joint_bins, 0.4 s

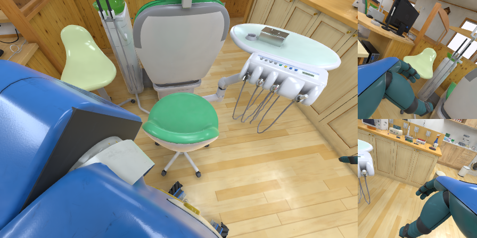R joints 59 77 -50 140 50 -95 129, 499 -213 968, 30 27 -91, 67 -74 0, 80, tips 15 -1 124, 21 94 125, 4 95 125. L joints -64 -1 23 133 -56 -22 169, 175 534 813, 90 32 -28, 33 -94 0, 62, tips 15 -9 125, 21 -85 125, 4 -86 125. Torso joints 530. Base. Head 41 54. Camera 106 47 1311, 44 38 -81, 66 -75 0

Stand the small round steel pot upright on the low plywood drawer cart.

128 128 128 128 128 128 128 212 128 128 128 128 128 128 128 128 128 128 128 128 128 129 128 127 164 128 128 128 128 128 128 128 128 128 122 128 128 128 128 128
